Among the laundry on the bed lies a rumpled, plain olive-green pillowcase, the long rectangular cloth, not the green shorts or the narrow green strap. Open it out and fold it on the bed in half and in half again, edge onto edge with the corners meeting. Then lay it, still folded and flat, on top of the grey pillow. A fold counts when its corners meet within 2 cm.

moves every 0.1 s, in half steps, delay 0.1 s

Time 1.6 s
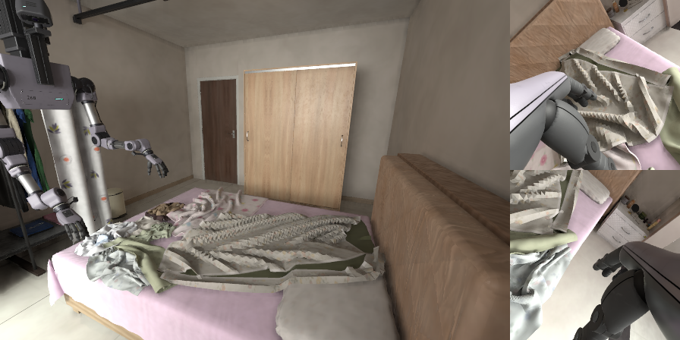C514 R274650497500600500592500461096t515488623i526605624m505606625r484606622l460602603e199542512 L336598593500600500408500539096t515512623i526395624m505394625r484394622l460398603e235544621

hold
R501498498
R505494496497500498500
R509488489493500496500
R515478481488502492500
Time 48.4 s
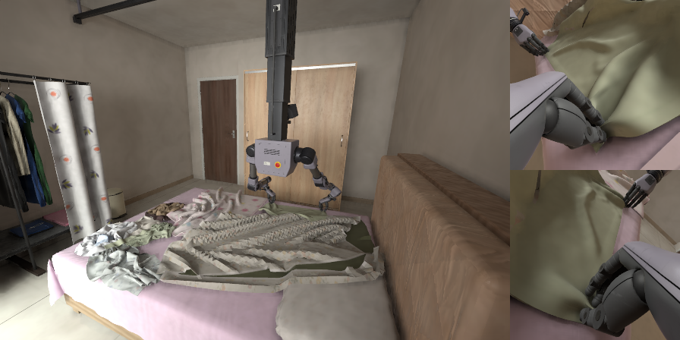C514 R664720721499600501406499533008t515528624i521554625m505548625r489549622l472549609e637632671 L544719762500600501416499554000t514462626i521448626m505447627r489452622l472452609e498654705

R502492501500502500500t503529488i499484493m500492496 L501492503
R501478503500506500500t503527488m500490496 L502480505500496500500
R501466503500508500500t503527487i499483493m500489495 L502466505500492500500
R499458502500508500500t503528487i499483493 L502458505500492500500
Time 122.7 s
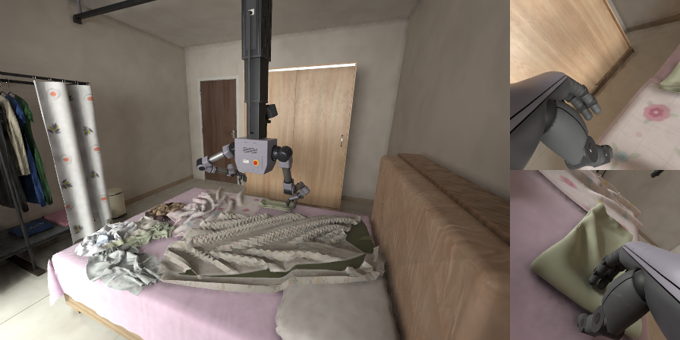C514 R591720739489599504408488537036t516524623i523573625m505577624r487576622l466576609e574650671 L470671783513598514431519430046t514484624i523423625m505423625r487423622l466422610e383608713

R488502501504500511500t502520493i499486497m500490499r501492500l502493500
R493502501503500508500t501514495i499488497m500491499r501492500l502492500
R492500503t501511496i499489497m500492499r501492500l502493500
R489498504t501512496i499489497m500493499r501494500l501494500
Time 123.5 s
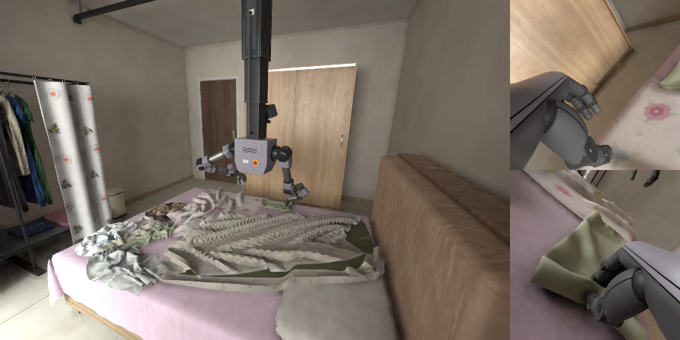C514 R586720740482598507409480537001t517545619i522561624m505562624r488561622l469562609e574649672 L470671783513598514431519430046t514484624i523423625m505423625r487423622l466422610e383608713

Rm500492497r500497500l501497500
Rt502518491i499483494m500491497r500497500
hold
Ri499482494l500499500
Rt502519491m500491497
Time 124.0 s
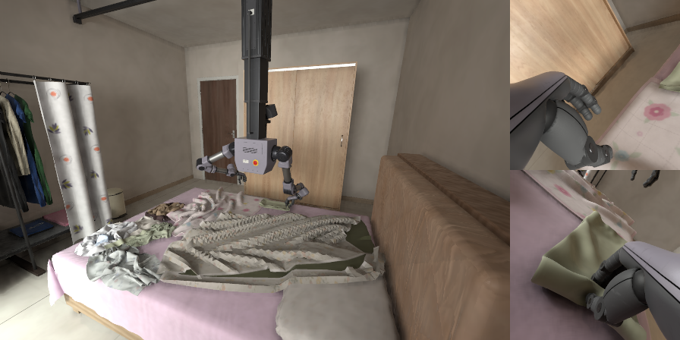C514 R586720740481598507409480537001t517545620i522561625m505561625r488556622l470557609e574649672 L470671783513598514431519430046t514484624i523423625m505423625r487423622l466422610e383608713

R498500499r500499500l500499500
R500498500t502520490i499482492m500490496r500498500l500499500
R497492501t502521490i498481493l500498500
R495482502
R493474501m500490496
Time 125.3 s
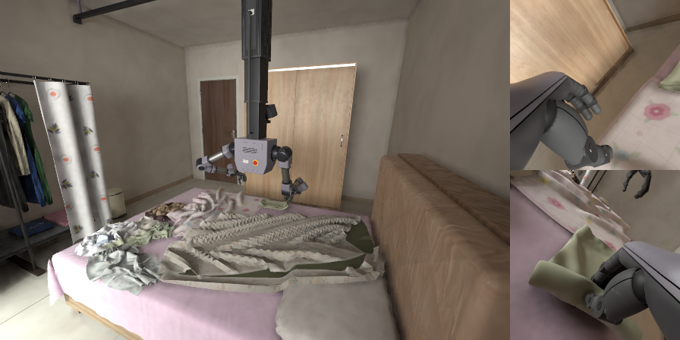C514 R583706741482598507409480537001t517545621i522561626m505560626r489553622l471554609e569652668 L470671783513598514431519430046t514484624i523423625m505423625r487423622l466422610e383608713

hold
Rl500499500
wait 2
R500496500 L500496500e500496500
R500488500e502488501 L500488500e500488500
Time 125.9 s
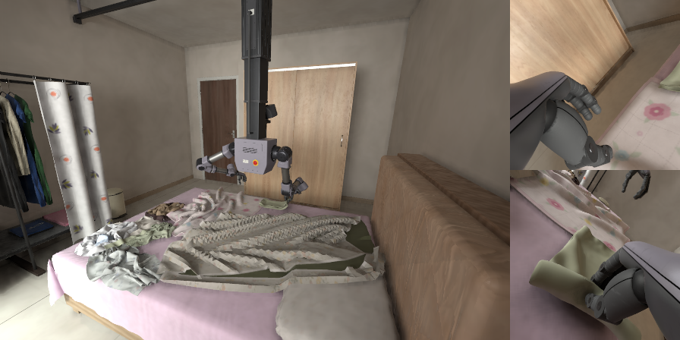C514 R583706741481598507409480537001t517545621i522561626m505560626r489552622l471553609e569652668 L470671783513598514431519430046t514484624i523423625m505423625r487423622l466422610e383608713

R500476500e502476501 L500476500e500476500
R500466500e502464501 L500466500e501466498
R500456500e500458500 L500456500e496446509
R500446500e501458498 L500446500e487410536
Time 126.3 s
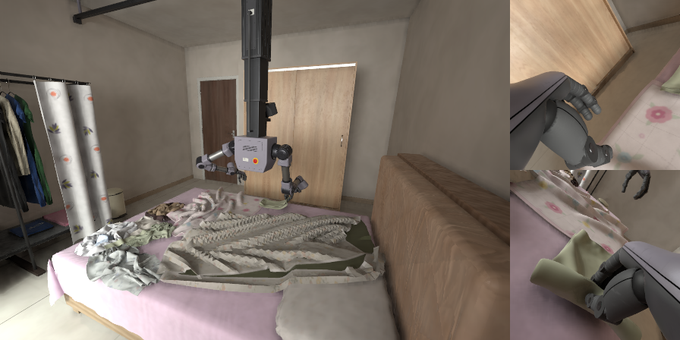C514 R583701741481598507409480537001t517545621i522561626m505560626r489552622l471553609e569647668 L470666783513598514431519430046t514484624i523423625m505423625r487423622l466422610e383603713

R499450502e500460500 L497452501e491424527
R499454502e500458500 L499456502e497438516
R501460498e502458501 L501460498e500458500
R501462498e502458501 L501460498e500462496
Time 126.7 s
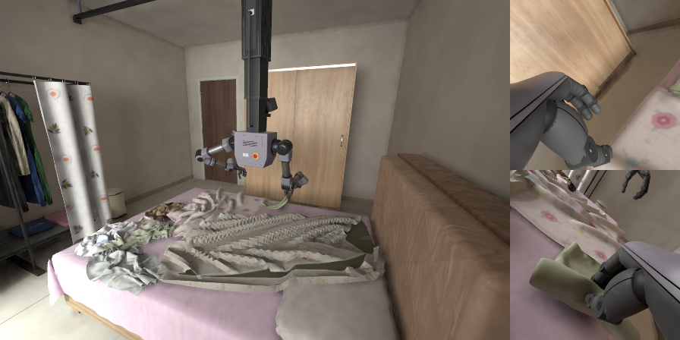C514 R583689741481598507409480537001t517545621i522561626m505560626r489552622l471553609e569636668 L470655783513598514431519430046t514484624i523423625m505423625r487423622l466422610e381585718

R500458500e502456501 L500458500e501460498
R499458502e502458501 L499458502e498454504
R499460502e502460501 L499462502e501466494
R500460500e502460501 L500460500e500464496
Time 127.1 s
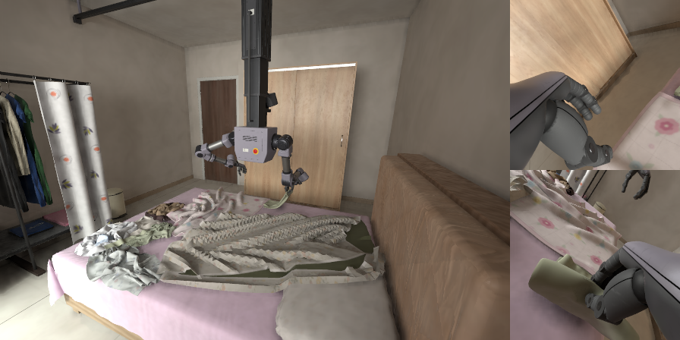C514 R583682741481598507409480537001t517545621i522561626m505560626r489552622l471553609e569629668 L470647783513598514431519430046t514484624i523423625m505423625r487423622l466422610e381579718

R501460498e503458499 L501460498e501462498
R502458501e503460499 L500458500e499450506
R500458500e503458499 L500458500e501460498
R500460500e502458501 L500460500e500462496
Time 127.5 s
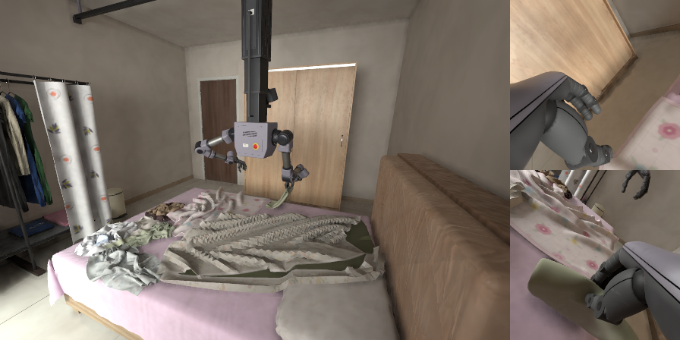C514 R583673741481598507409480537001t517545621i522561626m505560626r489552622l471553609e569620668 L470638783513598514431519430046t514484624i523423625m505423625r487423622l466422610e381570718

R501462498e500460500 L501460498e501462498
R500460500e502458501 L500460500e502464496
R499464502e502458501 L499466502e507488477
R500476500e502462501 L500476500e512508466
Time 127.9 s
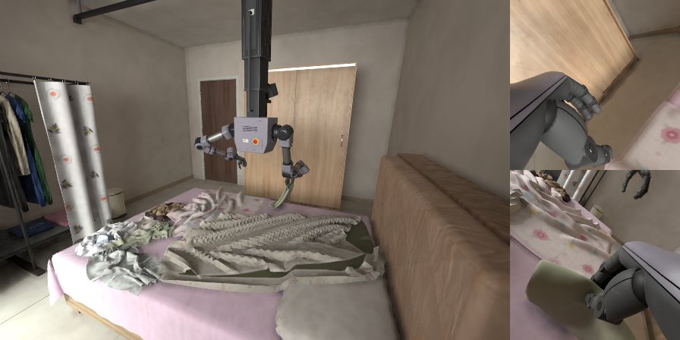C514 R583664741481598507409480537001t517545621i522561626m505560626r489552622l471553609e569611668 L470629783513598514431519430046t514484624i523423625m505423625r487423622l466422610e381562717

R501488498e502480501 Le509508478
hold
hold
hold
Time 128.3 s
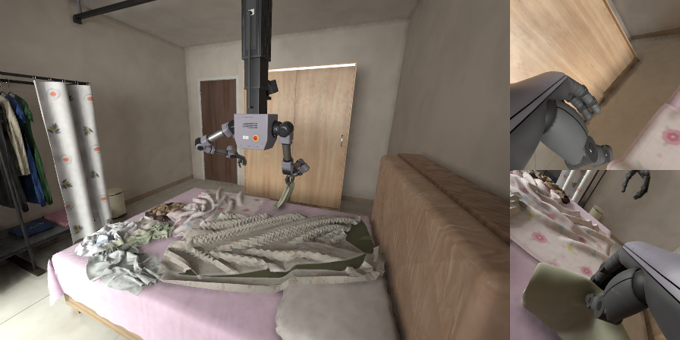C514 R583661741481598507409480537001t517545621i522561626m505560626r489552622l471553609e569606669 L470626783513598514431519430046t514484624i523423625m505423625r487423622l466422610e383563712

hold
hold
R504476500502506501500 L500498500
R509450500502514501500
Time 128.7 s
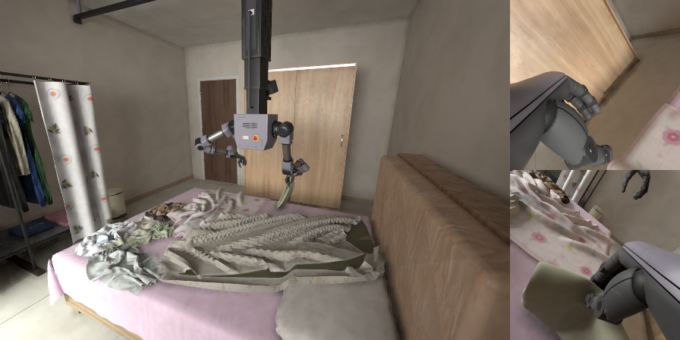C514 R583661741481598507409480537001t517545621i522561626m505560626r489552622l471553609e569607668 L470626783513598514431519430046t514484624i523423625m505423625r487423622l466422610e383563713

R513436500500518500500
R517432502500522500500
R519444503502526501500
R518458500501530503500
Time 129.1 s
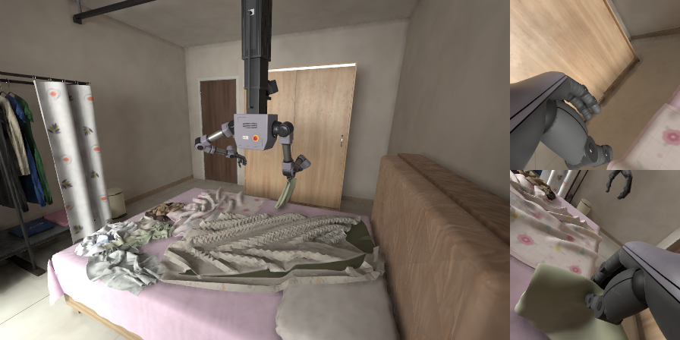C514 R586648741483598510415480548001t517545621i522561626m505560626r489552622l471553609e570608664 L470626783513598514431519430046t514484624i523423625m505423625r487423622l466422610e383562713

R517468497501534503500
R518472495502536501500
R522474495502536501500
R526474497502534501500i498479491
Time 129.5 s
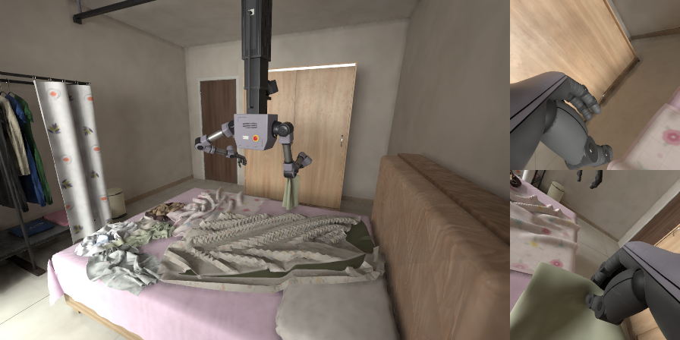C514 R591640741485598516431479570001t516545621i522560626m505560626r489552622l471553609e571610654 L470626783513598514431519430046t514484624i523423625m505423625r487423622l466422610e383562713

R525474499500534500500
R522474500500534500500
R522476500502536501500t503524488
R524474501503536499500
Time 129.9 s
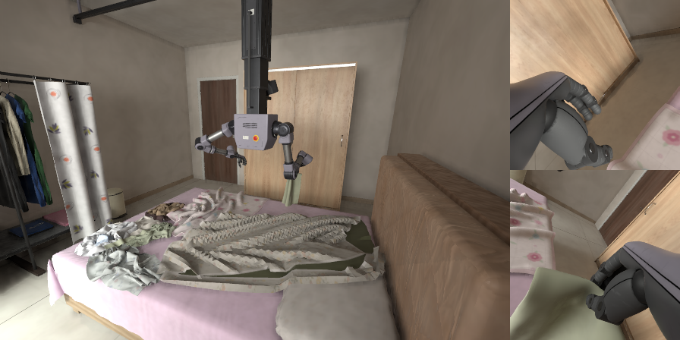C514 R596635741489598518449478583001t516544621i522560626m505560626r489552622l471553609e570610650 L470626783513598514431519430046t514484624i523423625m505423625r487423622l466422610e383562713

R523474498501534498500
R521474497500534500500m500487494
R523476498502536501500i498478491
R523476498503534499500
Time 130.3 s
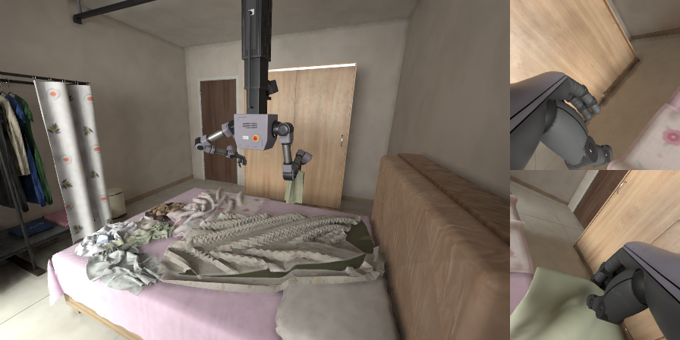C514 R601629741494597522472478593001t515545621i522560626m505560627r489552622l471553609e567611646 L470626783513598514431519430046t514484624i523423625m505423625r487423622l466422610e383562713

R524476501503536499500
R524476501500536500500
R524474501500534500500
R526472502501534498500
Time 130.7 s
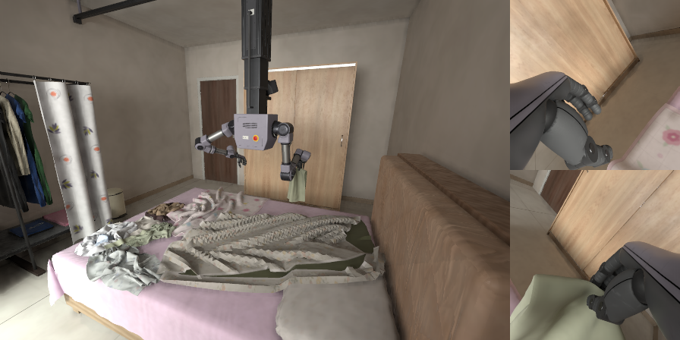C514 R606625740500597524498476597001t514544621i522560626m505561627r489552622l471553609e563611647 L470626783513598514431519430046t514484624i523423625m505423625r487423622l466422610e383562713

R525474499500536500500
R523474498500536500500
R524472501501536498500
R524472501501534498500
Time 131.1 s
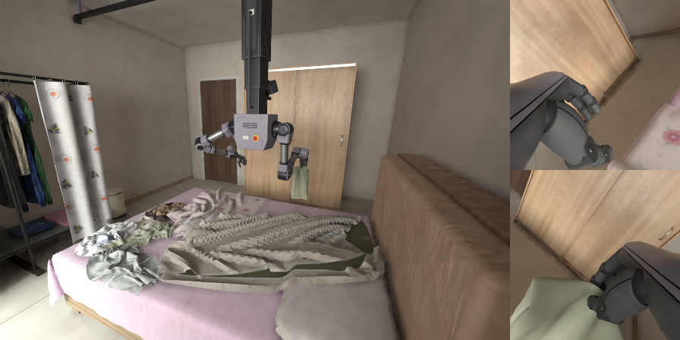C514 R612619740506597523523476594001t513544621i522560626m505561627r489552622l471553609e557611651 L470626783513598514431519430046t514484624i523423625m505423625r487423622l466422610e383562713

R522474500500534500500r500498499l500499500
R520476501500532500500
R511486501500520500500
R504494502501508498500
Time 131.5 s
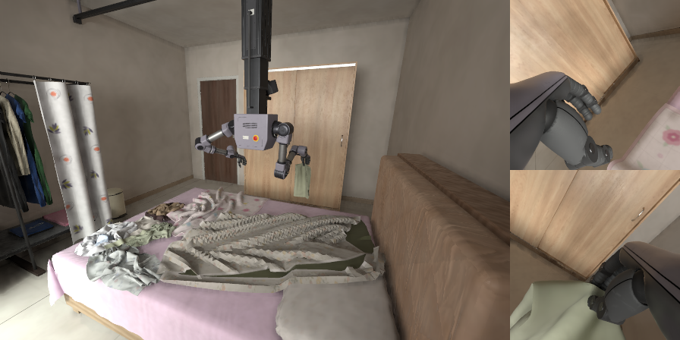C514 R617613740511597522546475585001t513544621i522559626m505561627r489552622l471552609e552610658 L470626783513598514431519430046t514484624i523423625m505423625r487423622l466422610e383562713

hold
hold
hold
R500500500
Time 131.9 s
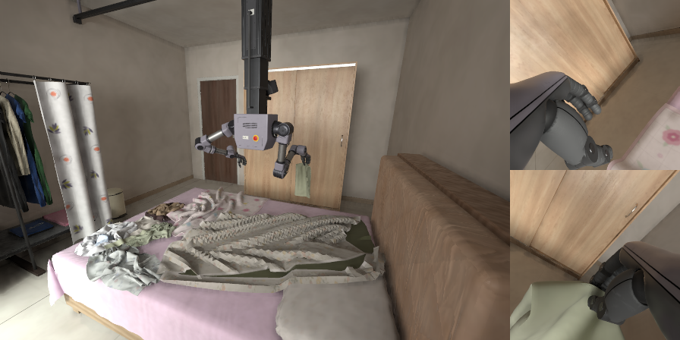C514 R618612740513597522549475583001t512544621i522559626m505561627r489552622l471552609e551610660 L470626783513598514431519430046t514484624i523423625m505423625r487423622l466422610e383562713

hold
hold
hold
hold
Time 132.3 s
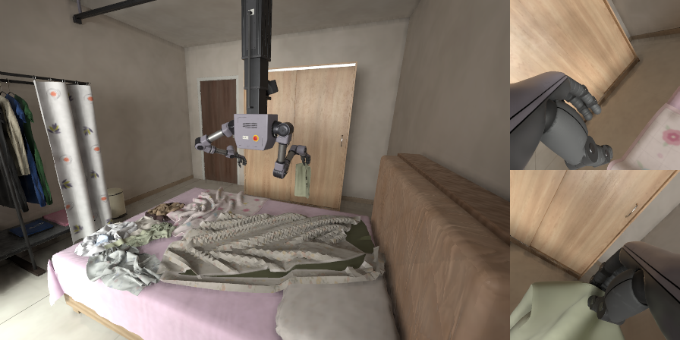C514 R618612740513597522549475583001t512544621i522559626m505561627r489552622l471552609e551610660 L470626783513598514431519430046t514484624i523423625m505423625r487423622l466422610e383562713

hold
hold
hold
hold
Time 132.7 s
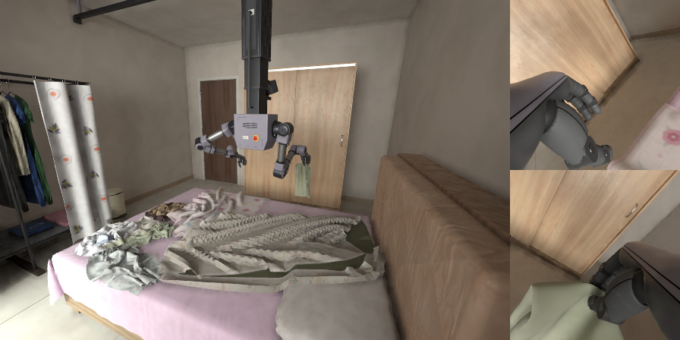C514 R618612740513597522549475583001t512544621i522559626m505561627r489552622l471552609e551610660 L470626783513598514431519430046t514484624i523423625m505423625r487423622l466422610e383562713

hold
hold
hold
hold
